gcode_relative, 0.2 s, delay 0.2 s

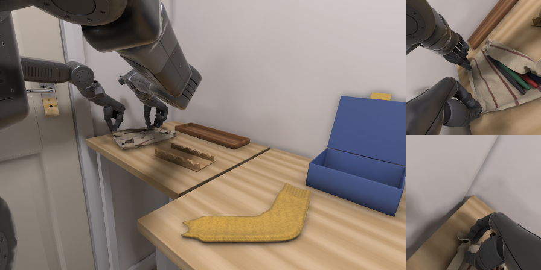R 679 -291 27, 10 10 -99, 68 -73 0, 23, tips 15 28 124, 24 66 125, 6 66 125, -10 40 66, -22 39 60. L 604 -150 38, 16 11 -98, -57 82 -1, 0, tips 14 -41 125, 23 -45 124, 7 -48 126, -10 -43 56, -22 -41 51. Base. Camera -242 -285 273, 93 -22 -30, -22 -97 3

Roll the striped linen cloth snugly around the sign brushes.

T1 G91 G1 X0.0 Y-0.1 Z3.0 A0.0 B0.0 C0.0 S30.2
T1 M100 (thumb) 0.0 -1.5 0.0
T1 M100 (index) 0.0 1.6 0.0
T1 M100 (middle) 0.0 2.6 0.0
